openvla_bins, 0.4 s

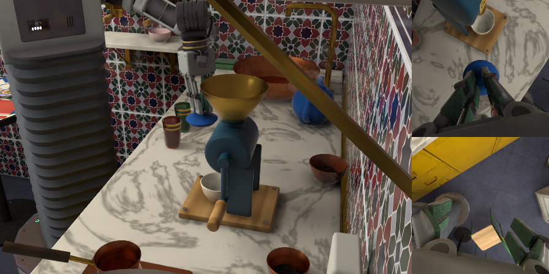R -651 -111 1034, 1 88 47, -87 24 -43, 112. L -12 -84 1177, 9 94 32, -87 23 -43, 16. Camera 669, -1 -88 -47

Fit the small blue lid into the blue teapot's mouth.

129 128 128 128 128 128 255 185 102 172 128 128 128 0
